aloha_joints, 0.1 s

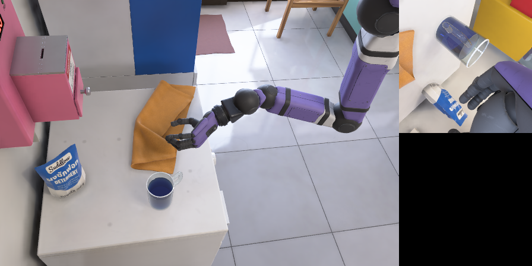R joints 17 -17 121 -38 -33 -86, 452 2 169, 90 -36 -25, 29 91 -29, 38, tips 15 21 122, 21 74 123, 4 74 123, -12 75 119, -28 76 107. Torso joints 403. Base. Camera 533 587 1009, -15 -56 -81, -99 14 9
[0.304, -0.303, 2.110, -0.659, -0.570, -1.501, 0.41, 0.015, 0.021, 0.122, 0.021, 0.074, 0.123, 0.004, 0.074, 0.123, -0.012, 0.075, 0.119, -0.028, 0.076, 0.107, 0.403, 0.000, 0.000, 0.000]

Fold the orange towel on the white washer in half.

[0.227, -0.305, 2.114, -0.515, -0.625, -1.387, 0.41, 0.015, 0.021, 0.123, 0.021, 0.073, 0.123, 0.004, 0.074, 0.123, -0.012, 0.075, 0.119, -0.028, 0.076, 0.107, 0.403, 0.000, 0.000, 0.000]
